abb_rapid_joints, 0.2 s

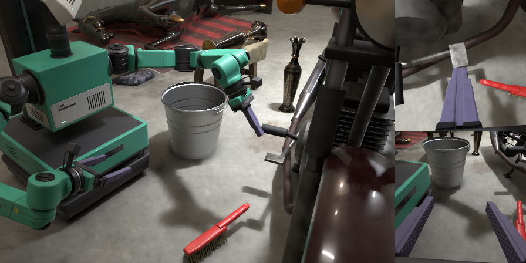R joints 48 65 -57 89 -35 78 -88, 411 -108 321, -17 93 -33, 99 15 -7, 80. L joints 82 52 -64 72 -117 76 27, 632 292 324, 57 10 -82, 17 -99 0, 0. Torso joints 34. Camera 1084 -552 921, -54 65 -54, 76 64 0
T_ROB_R: MoveAbsJ [48.2,64.6,-57.3,89.4,-34.8,78.1,-88.5], vmax, fine, tool0;
T_ROB_R: g_MoveTo 80.0;
T_ROB_L: MoveAbsJ [82.3,52.0,-63.6,72.4,-117.2,76.0,26.8], vmax, fine, tool0;
T_ROB_L: g_MoveTo 0.0;
Set_torso [33.8];

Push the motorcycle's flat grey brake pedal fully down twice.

T_ROB_L: MoveAbsJ [81.4,49.0,-63.8,66.3,-117.8,72.9,24.0], vmax, fine, tool0;
